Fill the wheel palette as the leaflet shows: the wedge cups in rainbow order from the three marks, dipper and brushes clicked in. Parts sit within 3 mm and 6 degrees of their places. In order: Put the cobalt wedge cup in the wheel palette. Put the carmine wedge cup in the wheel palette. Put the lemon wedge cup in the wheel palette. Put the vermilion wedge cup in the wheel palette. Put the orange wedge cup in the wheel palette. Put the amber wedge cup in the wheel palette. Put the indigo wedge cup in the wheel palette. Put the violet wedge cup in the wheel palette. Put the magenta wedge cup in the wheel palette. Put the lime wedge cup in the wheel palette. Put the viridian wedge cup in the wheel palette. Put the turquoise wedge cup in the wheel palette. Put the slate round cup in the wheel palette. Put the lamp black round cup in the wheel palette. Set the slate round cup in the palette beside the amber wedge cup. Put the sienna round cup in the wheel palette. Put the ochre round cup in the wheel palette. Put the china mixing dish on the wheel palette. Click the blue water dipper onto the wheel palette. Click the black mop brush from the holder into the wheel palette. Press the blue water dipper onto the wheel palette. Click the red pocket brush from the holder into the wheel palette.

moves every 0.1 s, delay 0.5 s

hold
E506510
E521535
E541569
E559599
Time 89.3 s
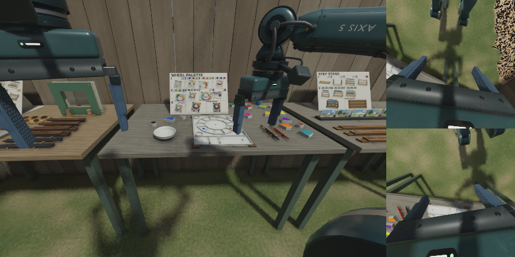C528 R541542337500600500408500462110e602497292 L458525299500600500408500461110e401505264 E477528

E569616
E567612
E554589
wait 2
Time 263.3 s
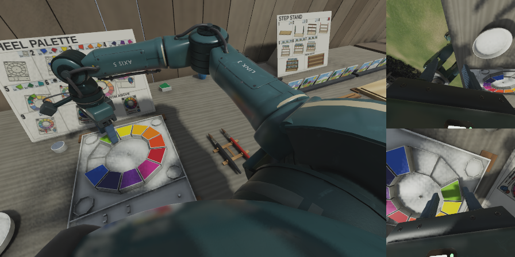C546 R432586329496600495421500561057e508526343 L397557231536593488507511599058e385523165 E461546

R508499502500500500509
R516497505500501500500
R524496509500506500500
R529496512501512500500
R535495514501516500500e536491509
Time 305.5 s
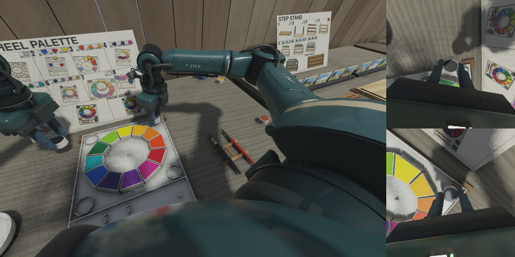C546 R465588352485599505531500595035e547539350 L404579320500600499505501600035e394513245 E461546

L500510500
hold
hold
hold
L499500500
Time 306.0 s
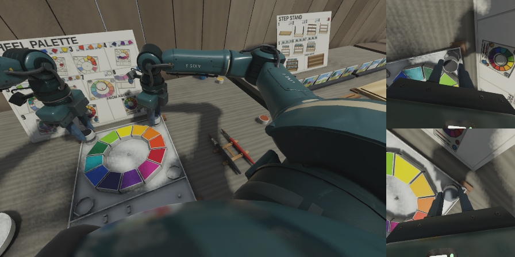C546 R465588352485599505531500595035e547539350 L414585330500600499505501600035e403517257 E461546

L498500501
L497501501
L498501501
hold
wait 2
L501501501
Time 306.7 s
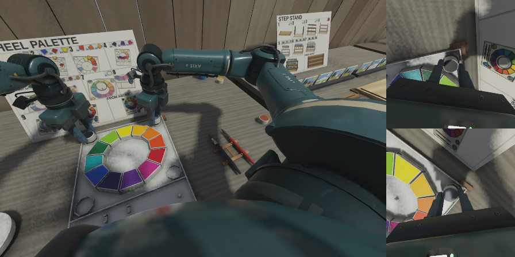C546 R465588352485599505531500595035e548539350 L414587330500600500505500600035e402518257 E461546

L501502501
hold
L500503500
L500504500
L500504500
L500503500
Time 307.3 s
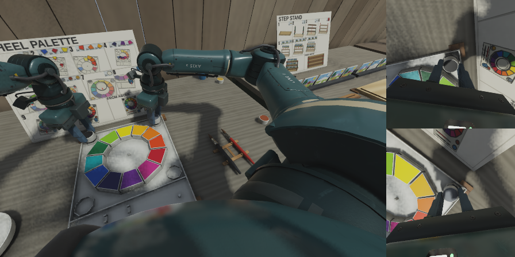C546 R465588352485599505531500595035e548539350 L414587331500600500505500600035e403519258 E461546

L500504500
hold
hold
L500500500500500500515
L500500500500500500512
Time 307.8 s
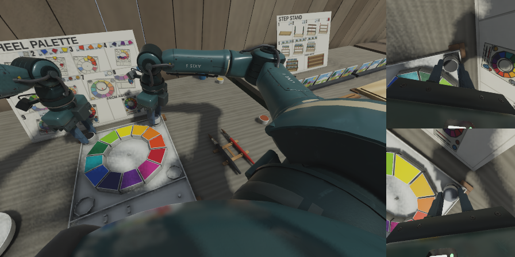C546 R465588352485599505531500595035e548539350 L414589331500600499505501600035e403520258 E461546

hold
L500500500
hold
L500498500
L500495500e502494500
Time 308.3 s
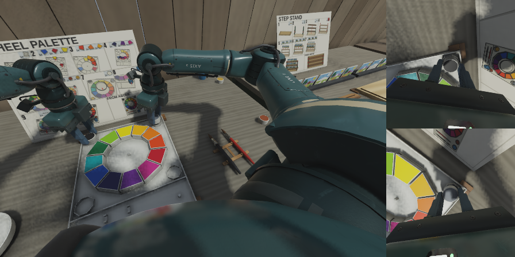C546 R465588352485599505531500595035e548539350 L414590331500600499505501600042e403520258 E461546

L500490499
L500487499
L500485500
L500486501
L500491502
L500497501
hold
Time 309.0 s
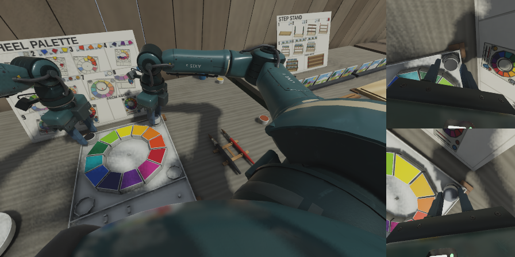C546 R465588352485599505531500595035e547539350 L414587331500600499505501600047e403517258 E461546

hold
R501500501
R502501502
R502503502
R501504501
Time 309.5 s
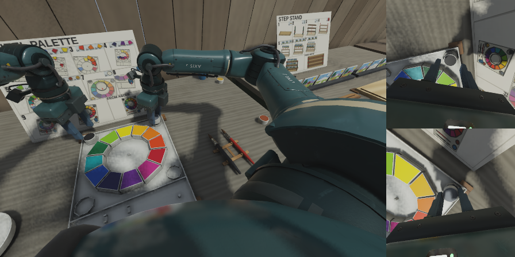C546 R465588352485599505531500595035e548539350 L414582331500600499505500600047e404516258 E461546

R500504500
R500504499
R500504499
R500504500
hold
hold
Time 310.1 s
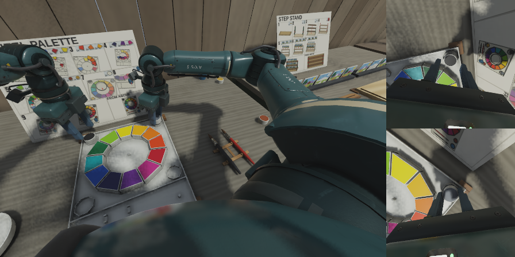C546 R465589353485599505531500595035e548540350 L414582331500600499505501600047e404516257 E461546

hold
R500500500500500500514
R500500500500500500512
hold
hold
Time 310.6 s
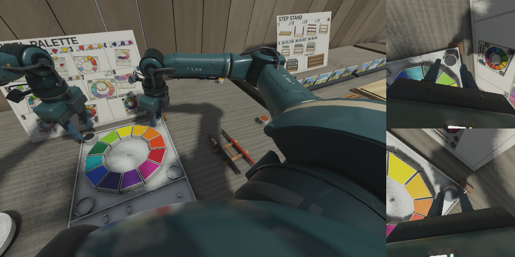C546 R465591353485599505531500595035e548540350 L414582331500600499505500600047e404516257 E461546

R501499500
R501496500
R500492500
R500489500
R500487500
R500485501
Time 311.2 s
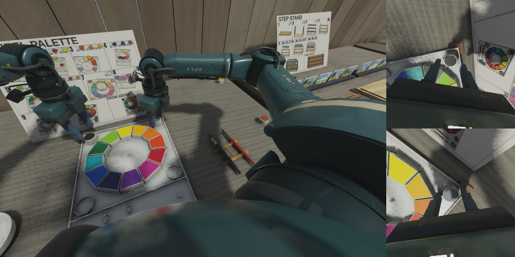C546 R465591353485599505531500595047e548540350 L414582331500600499505500600047e404516257 E461546

R499487500
hold
R500499500
hold
hold
